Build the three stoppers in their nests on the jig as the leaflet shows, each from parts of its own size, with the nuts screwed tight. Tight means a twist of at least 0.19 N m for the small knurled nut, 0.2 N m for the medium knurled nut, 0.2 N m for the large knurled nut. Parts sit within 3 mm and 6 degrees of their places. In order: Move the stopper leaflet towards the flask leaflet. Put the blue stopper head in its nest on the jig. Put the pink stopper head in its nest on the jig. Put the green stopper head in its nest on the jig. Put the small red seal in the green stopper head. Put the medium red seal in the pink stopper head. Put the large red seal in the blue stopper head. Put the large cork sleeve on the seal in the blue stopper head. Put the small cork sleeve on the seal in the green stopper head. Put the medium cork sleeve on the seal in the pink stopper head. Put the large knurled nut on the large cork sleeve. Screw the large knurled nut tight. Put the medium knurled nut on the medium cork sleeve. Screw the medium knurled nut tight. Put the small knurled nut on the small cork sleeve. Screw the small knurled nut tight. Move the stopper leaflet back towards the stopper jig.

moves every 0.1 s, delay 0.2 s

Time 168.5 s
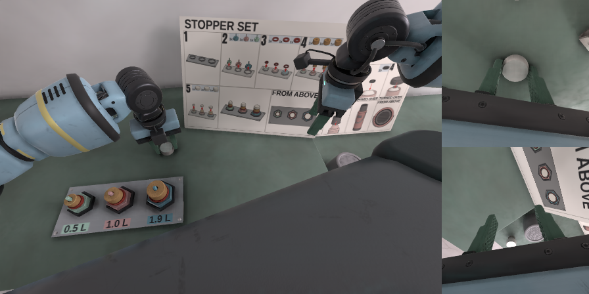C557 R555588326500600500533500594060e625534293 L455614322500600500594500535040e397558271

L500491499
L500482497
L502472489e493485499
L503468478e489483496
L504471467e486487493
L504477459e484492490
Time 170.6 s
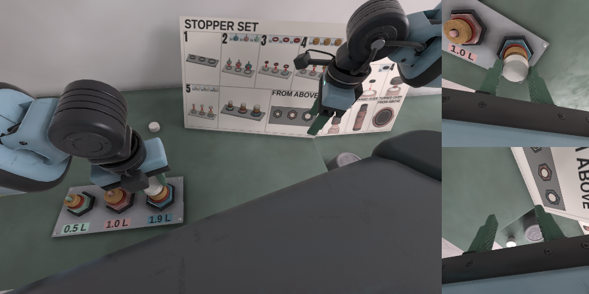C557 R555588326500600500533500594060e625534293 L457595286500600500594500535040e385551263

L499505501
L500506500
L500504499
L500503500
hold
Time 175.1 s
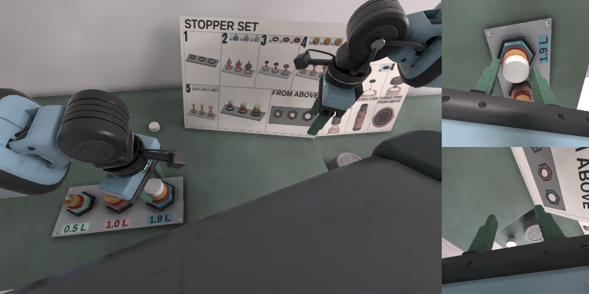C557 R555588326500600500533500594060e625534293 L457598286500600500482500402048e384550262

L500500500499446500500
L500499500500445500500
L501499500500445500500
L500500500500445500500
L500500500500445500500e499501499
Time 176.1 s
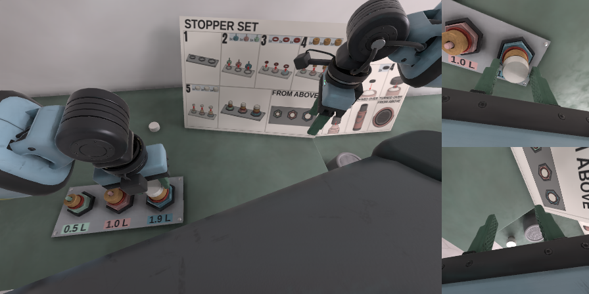C557 R555588326500600500533500594060e625534293 L457598286500600500594500533048e384553262

L501501500500445500500
L501501500500445500500
L500500500500449500500
L499499501500468500500e499500500
hold
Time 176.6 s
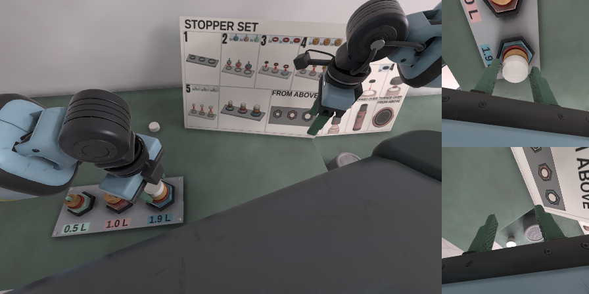C557 R555588326500600500533500594060e625534293 L457598286500600500520500598048e385555262

hold
hold
L500500500500523500483
L500501499500546500500
L500501499500554500500
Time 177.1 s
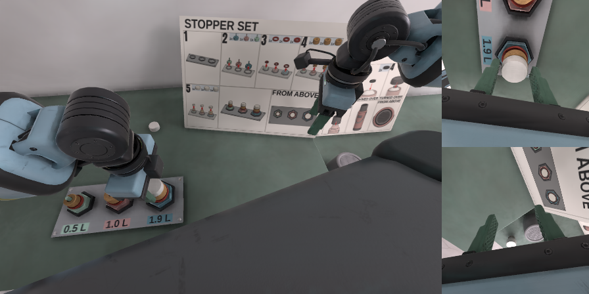C557 R555588325500600500533500594060e625534293 L457598286500600500506500600048e385555262

L500501500500555500500e499494500
L500501500500555500500
L500500500500555500500
L499500500500555500500
L499500500499555500500
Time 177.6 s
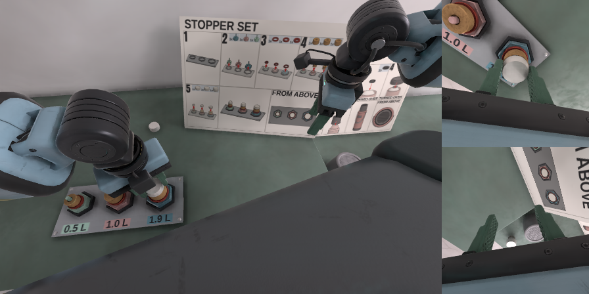C556 R555588326500600500533500594060e625534293 L457598286500600501588500547039e384553262

L500500500500555501500e499494501
L500500500500555501500
L500500500500555501500
L500500500500554501500
L500500500501555500500
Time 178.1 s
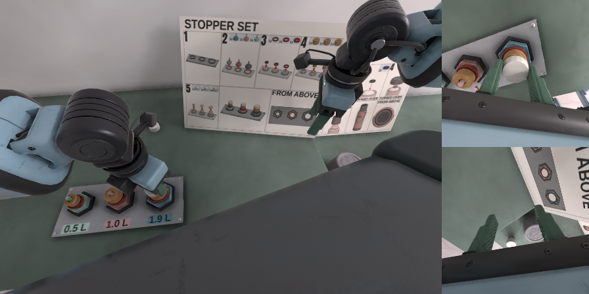C556 R555588326500600500533500594060e625534293 L457598286501600500585499447039e384552262

L499500501500555500500e499494500
L499500501500555500500
L499501501501555500500
L500501501501555500500
L500500501501555500500
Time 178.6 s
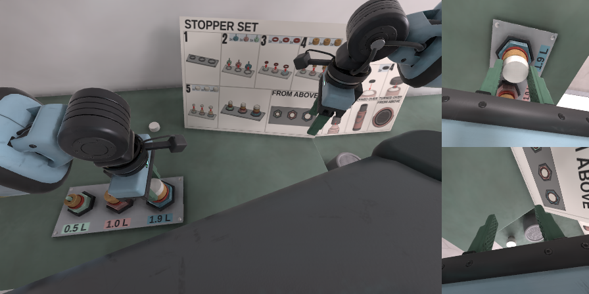C556 R555588326500600500533500594060e625534293 L457598286500600499497499400039e384550262

L500500501501554500500e500495501
L500500500501554500500
L500501500501555500500
L500501501500555500500
L500501501500555500500e500496500
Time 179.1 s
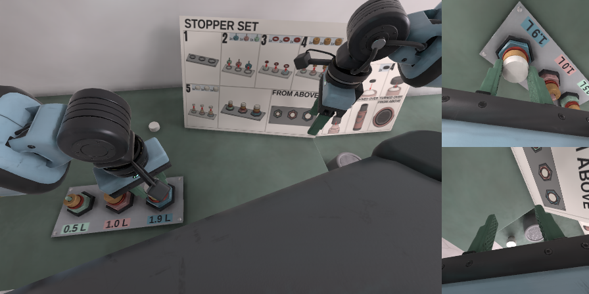C557 R555588325500600500533500594060e625534293 L457598286500600500413500451039e384548263

L500501501500555499500
L500501501500555499500
L500501500500555500500
L500501500501555500500e499496500
L500501500500547500514
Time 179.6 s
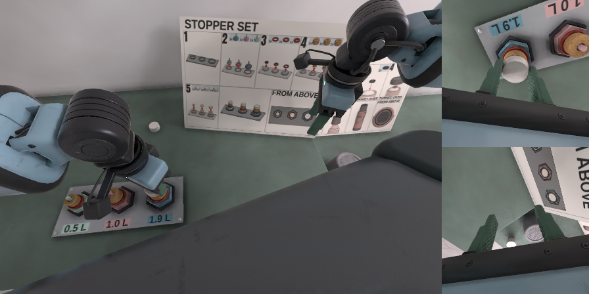C556 R555588326500600500533500594060e625534293 L457598286500600500414500551039e384547263

L500501501500508500509
L500501501500467500500
L499501500500449500500
L499500499500445500500e500501499
L500500499500445500500
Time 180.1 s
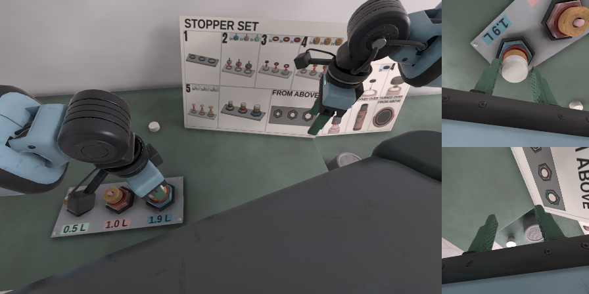C557 R555588325500600500533500594060e625534293 L457599286500600500423500563048e384546262

L500500500500445500500
L500500501500445500500
L501499501500445500500e501500501
L501500500500445500500
L500500499500445500500
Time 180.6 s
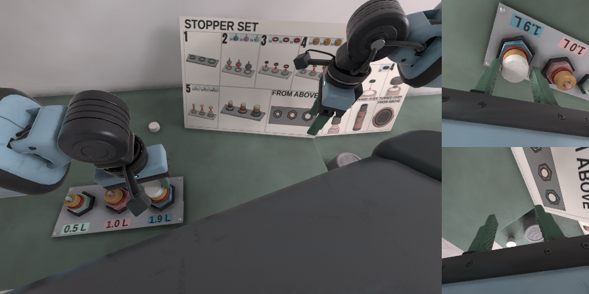C557 R555588326500600500533500594060e625534293 L457599286500600500406500465048e384549262

L500500499500446500500
L500499500500445500500e500501500
L500500500500445500500
L500500500500445500500
L500500500500445500500
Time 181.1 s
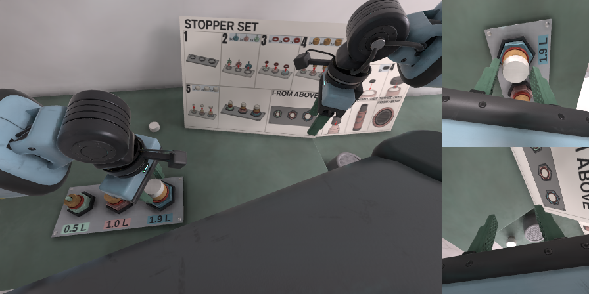C557 R555588326500600500533500594060e625534293 L457599286500600500483500401048e384550262

L500500501499445500500e501501501
L500500501499446500500
L500500500500446500500
L500500499500445500500
L500500500500445500500
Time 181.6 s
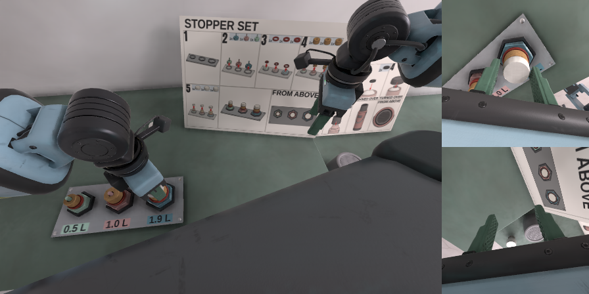C557 R555588325500600500533500594060e625534293 L457598286500600500576500435048e384551262

L500500500500445500500e501502500
L501500500500445500500
L500500499500445500500
L499501499500445500500
L499500500500445500500e500502499
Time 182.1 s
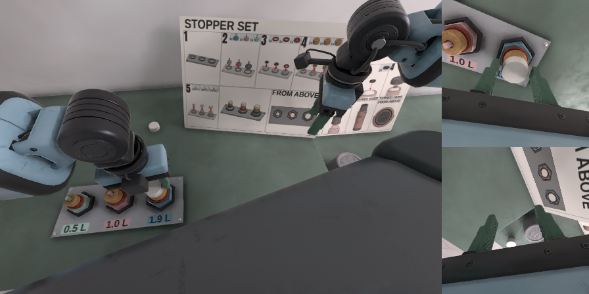C557 R555588325500600500533500594060e625534293 L457598286500600500594500534048e384553262

L500500500500445500500
L501500500500445500500
L501501500500449500500
L500500500500469500500
L500500500500489500500
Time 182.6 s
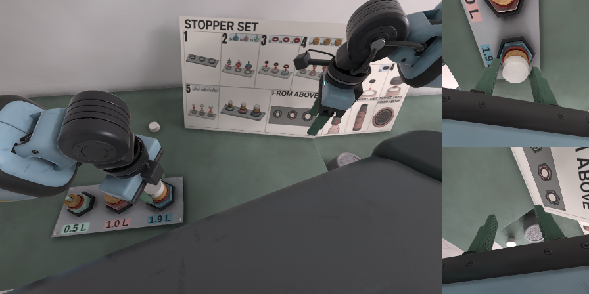C557 R555588326500600500533500594060e625534293 L457599286500600500519500598048e385556262

hold
hold
L500500500500523500483e499495500
L500500500500547500500
L499500500500555500500
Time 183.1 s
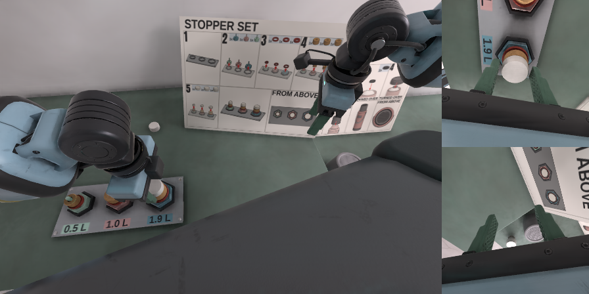C557 R555588326500600500533500594060e625534293 L457599286500600500505500600048e385557262

L499500500500555500500
L499500500500555500500
L500500500500555500500e499493501
L500500500500555500500
L500500500500555501500
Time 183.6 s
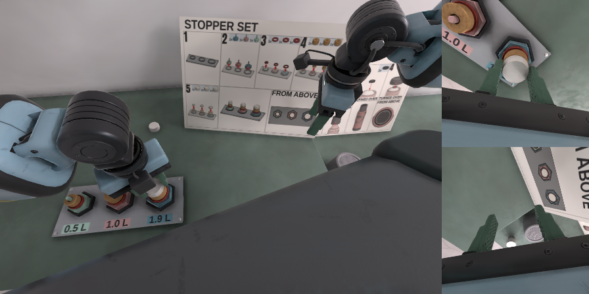C557 R555588326500600500533500594060e625534293 L457599286501600500588499547040e384555262

L500500500500555501500
L500500500500555500500
L500500500500555500500e499494501
L500500500500555500500
L500500500500555500500
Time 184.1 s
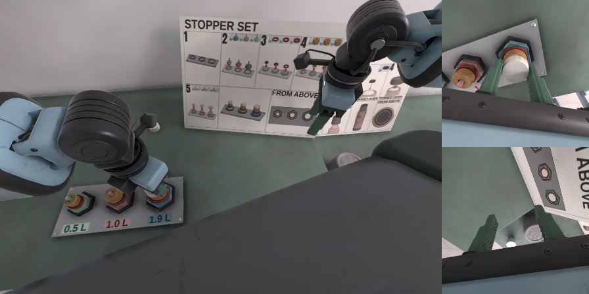C556 R555588326500600500533500594060e625534293 L457599286500600500585500448040e384553262

L500500500500555500500
L500500500500555500500e500495500
L500500501501555500500
L500500501501555500500
L500500501500555500500
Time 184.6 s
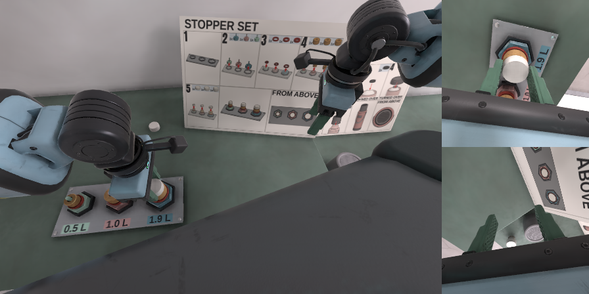C557 R555588326500600500533500594060e625535293 L457599286500600499498499400040e384550262

L500500501500555500500
L500500500501555500500e499495500
L499500500501555500500
L499500500500555500500
L499500500500555500500
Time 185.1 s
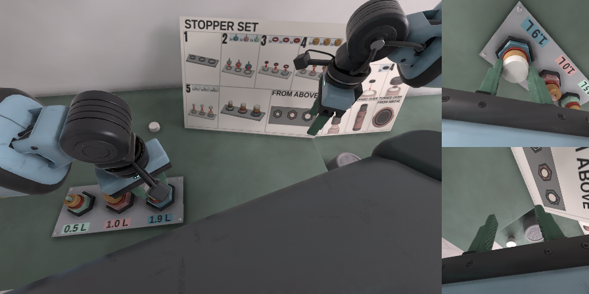C557 R555588326500600500533500594060e625534293 L457599286500600500412500452040e384549263

L499500500500555500500
L500501501500555500500e499495500
L500501501500554500500
L500501501500555500500
L500501501501548500514
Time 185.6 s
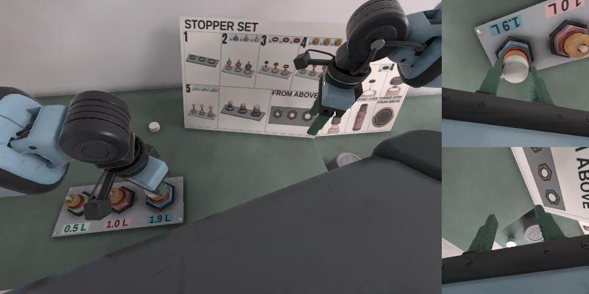C556 R555588326500600500533500594060e625534293 L457599286500600500414500551040e384547263

L500501500501509500508
L500500499500467500500e500500500
L500499500500448500500
L500499500500445500500
L500500500500445500500
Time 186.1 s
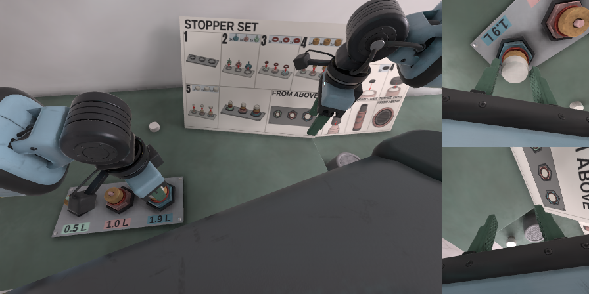C557 R555588326500600500533500594060e625534293 L457599286500600500423500564048e384547262

L499501500500445500500e500500500
L500500500500445500500
L500499500500445500500
L500500500500446500500
L500501500500445500500
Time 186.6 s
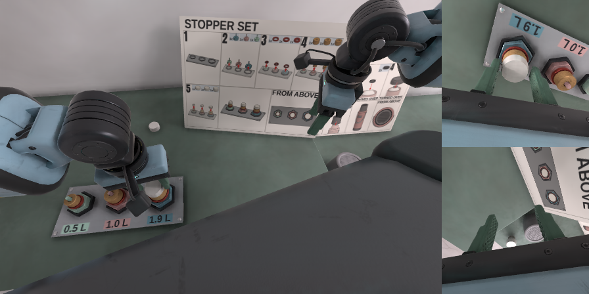C557 R555588325500600500533500594060e625534293 L457599286500600500406500465048e384548262

L500500501500445500500e500501500
L500500500500446500500
L500500500500445500500
L500500500500445500500
L500500500500445500500
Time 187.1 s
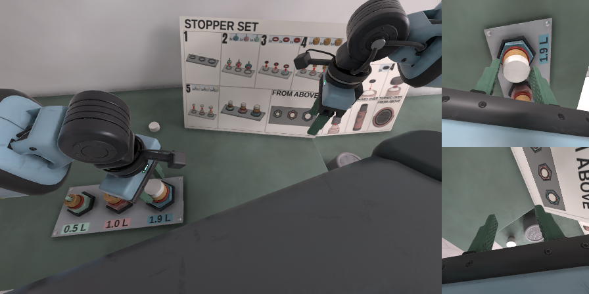C557 R555588326500600500533500594060e625534293 L457599286500600500482500402048e384549262

L501501500500445500500e501501501
L501500500500445500500
L500499500500446500500
L500499500500446500500
L500500500500445500500
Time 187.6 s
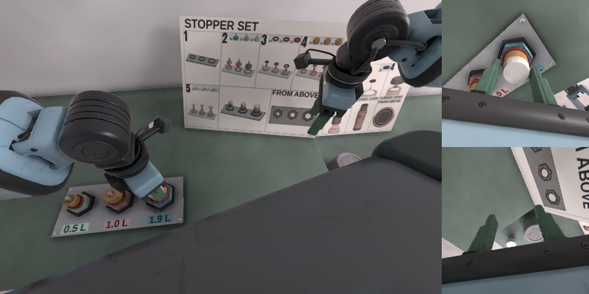C557 R555588325500600500533500594060e625534293 L457599286500600500576500435048e384551262

L501501500500445500500e500502500
L501500499500449499500
L501499499500468499500
L500500500500489500500
hold
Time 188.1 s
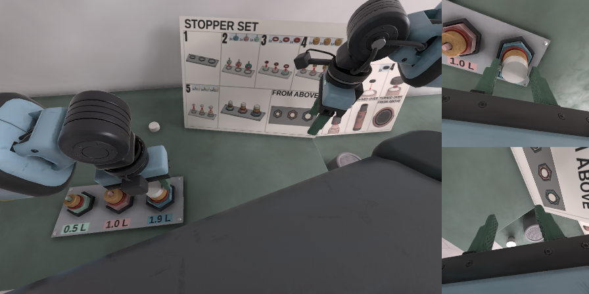C557 R555588325500600500533500594060e625534293 L457599286500600500596500526048e384553262

hold
L500500500500521500484
L500500500500542500500
L499500500500550500500
L499501501500550500500e499494500
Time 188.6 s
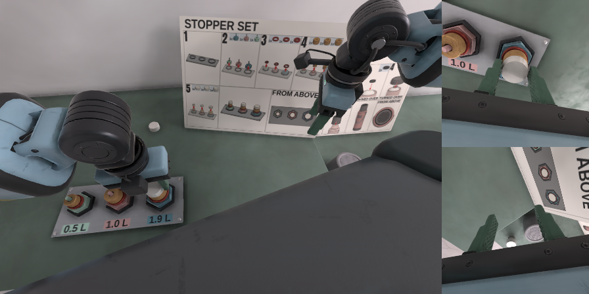C557 R555588325500600500533500594060e625534293 L457599286500600500600500509040e384553262

L499501501500550500500
L499501501500550500500
L499501501500549501500
L499501500501549501500
L499501500501550501500
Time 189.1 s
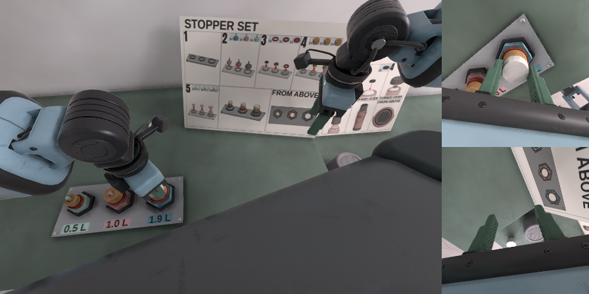C556 R555588326500600500533500594060e625534293 L457599286501600499565499424040e384552262

L499501501501550501500e500494501
L499501501501550501500
L499501501501550500500
L499501501501550500500
L499501501501549500500
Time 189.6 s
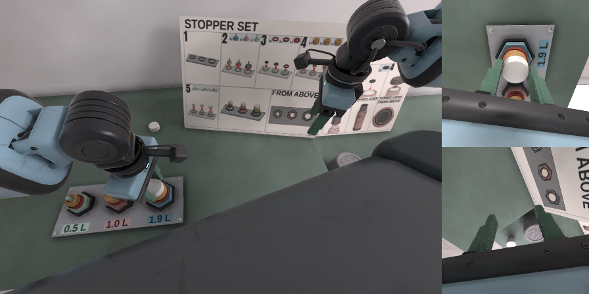C556 R555588326500600500533500594060e625534293 L457599286500600499477499403040e384550262

L499501501501544500500
L500501501501538500500e499495500
L500501501501530500500
L500501500501522500500
L500501500501512500500
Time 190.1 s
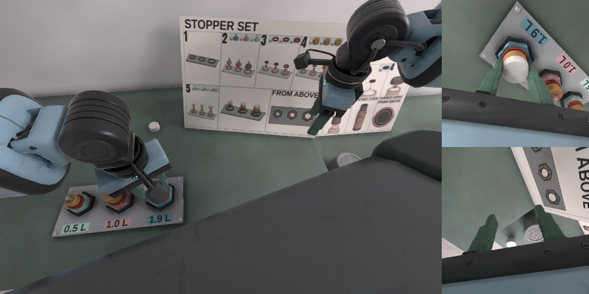C556 R555588326500600500533500594060e625534293 L457599286500600499413500450040e384549262

L500501500500504500500
hold
hold
L500501500500511500500
L500501501500522500500
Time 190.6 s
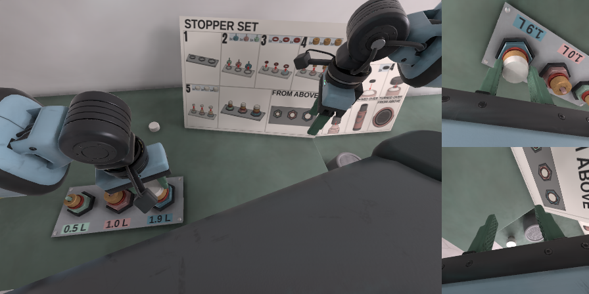C556 R555588326500600500533500594060e625534293 L457599286500600500407500464040e384548262

L500501501500526500500
L500501501500527500500
L500500501500527500500
L500500501500525500500
L500500501501516500500
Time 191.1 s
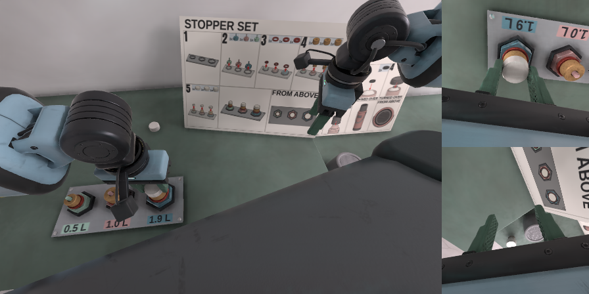C556 R555588326500600500533500594060e625534293 L457599286499600499400499504040e384548263

hold
hold
L500500501500515500500
L500500501500529500500e499496500
L500500501500534500500
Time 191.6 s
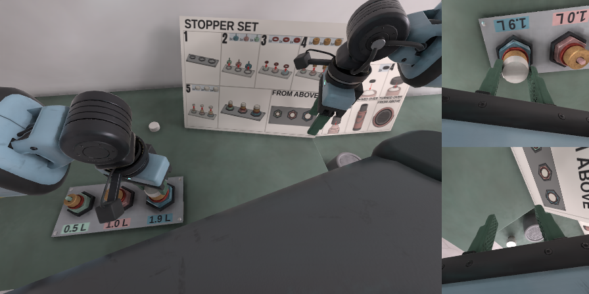C556 R555588326500600500533500594060e625534293 L457599286499600500403500526040e384548263

L499500500500532500500
L499500500500521500500
hold
hold
L500500500500500500490
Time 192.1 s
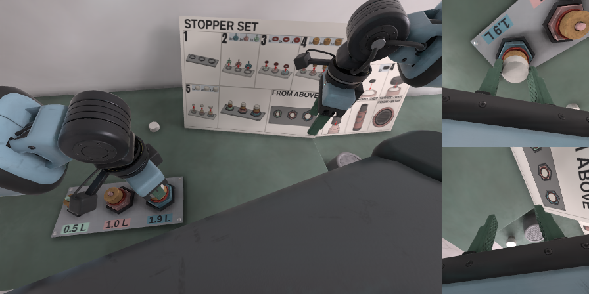C557 R555588325500600500533500594060e625534293 L457599286500600500427500568040e383547262

L500501500500502500500
L499501500500511500500
L499501501500521500500
L500501501500526500500
L500501501500525501500
L500501500501516501500
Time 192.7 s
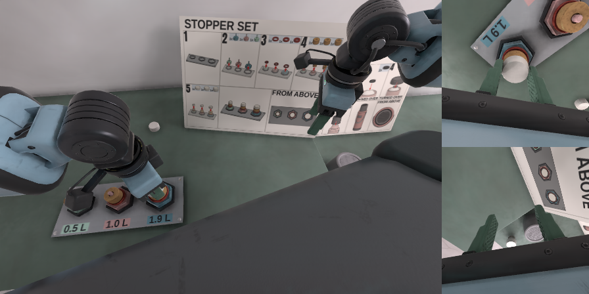C556 R555588326500600500533500594060e625534293 L457599286500600500438500579039e383547262

L500501500501507500500
hold
hold
L499501501500501500514
L499501501500501500512
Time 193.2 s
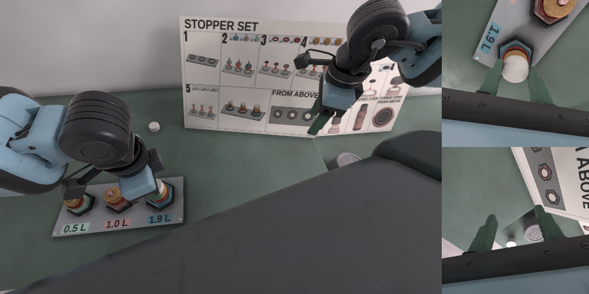C556 R555588326500600500533500594060e625534293 L457599286500600500458500591039e383547262

hold
L500500500
L501498500
L501491500e500491501
L501484501
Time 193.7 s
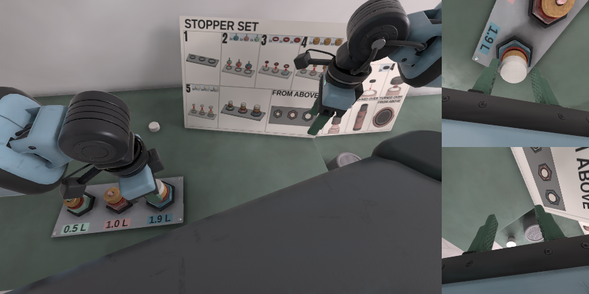C557 R555588325500600500533500594060e625534293 L457599286500600500458500591051e383547262

L500486503500495500500
L499491505500489500500
L498496505500485501500
L498498503500482501500
L498498503500481500500
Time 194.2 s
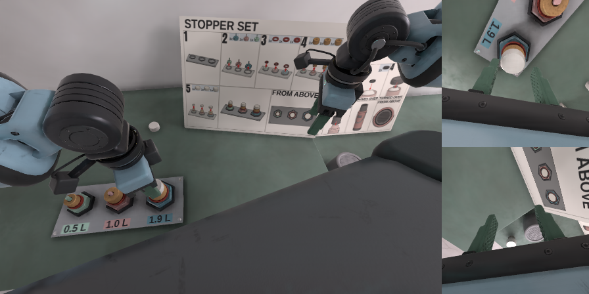C557 R555588325500600500533500594060e625534293 L457593288500600500451500587051e384543263

L498498504500482500500
L499498504500482500500
L500498503500482500506
L499498503500482500500
L499499504500482500500
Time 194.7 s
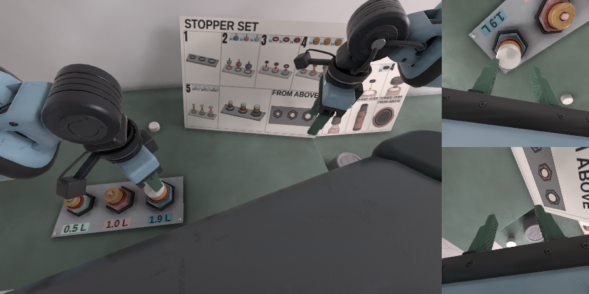C557 R555588325500600500533500594060e625534293 L456592290500600500425500566051e384542263

L499499505500482500500e500496500
L499499505500482500500
L499499504500482500500
L499501503500482500500
L499500503500482500500
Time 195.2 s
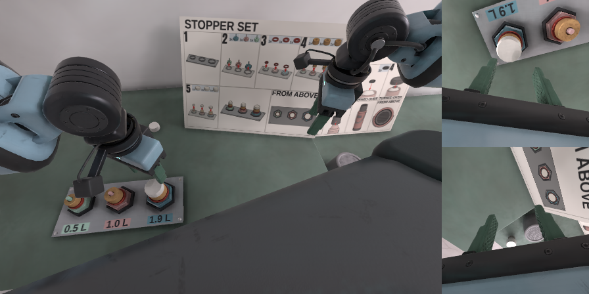C557 R555588326500600500533500594060e625534293 L455592292500600500407500536057e384542263

L499499504500482500500
L499499504500482500500
L500500504500482500500
L500500504500482500500
L499500505500482500500
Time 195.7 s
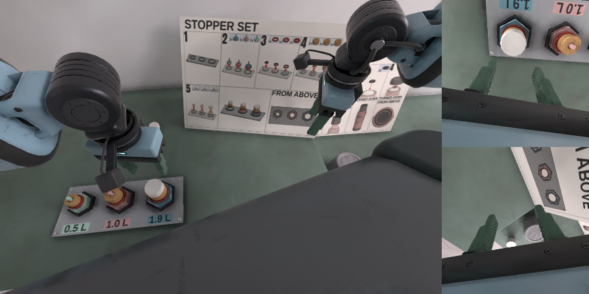C557 R555588326500600500533500594060e625534293 L455592294500600500400500502057e384542263

L499500505500482500500e501496501
L499499505500482500500
L498499504501482500500
L498499504501482500500
L499500504500482500500
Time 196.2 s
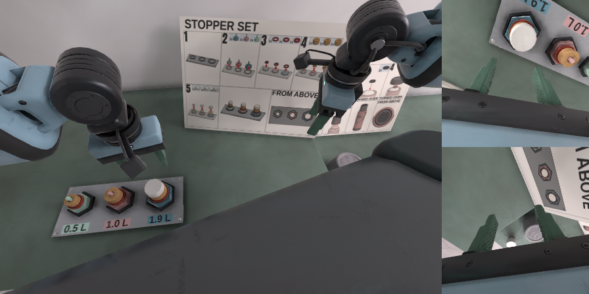C557 R555588326500600500533500594060e625534293 L454591296500600499406500467057e385541264

L499500504500482500500
L499500504500482500500
L498499503500482500500
L499500503500482500500
L499500504500481500500
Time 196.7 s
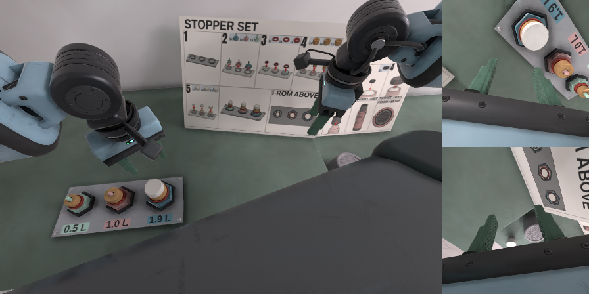C557 R555588326500600500533500594060e625534293 L454591299500600500422500437057e385541264

L499500504500482500500
L499499504500482500500e501496501
L499500504500482500500e501496501
L499500504500482500500
L499500504500482500500
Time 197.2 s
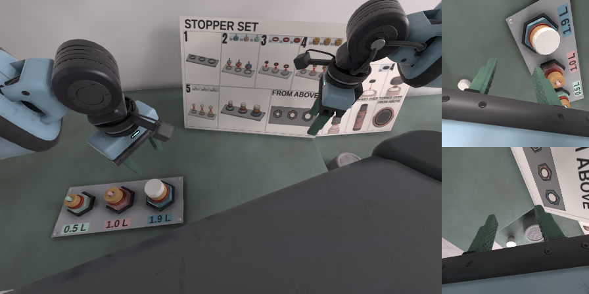C557 R555588325500600500533500594060e625534293 L453591300500600500449500414057e385541264

L499499504500482500500
L499499503500482500500
L498500504500483500500
L497500507500486500500
L496500511500489500500
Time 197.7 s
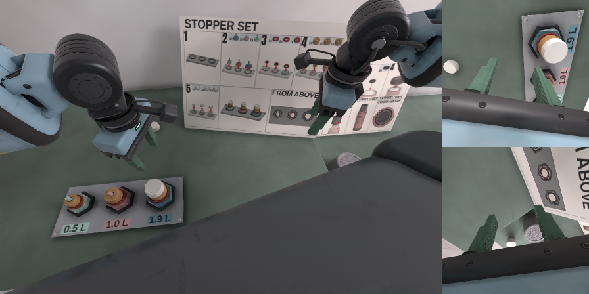C557 R555588325500600500533500594060e625534293 L453590302500600500482500402057e386540264

L494500522500494500500
L491500533e509497507
L487499542e512496509
L484499548e516497512
L484503551e520500514
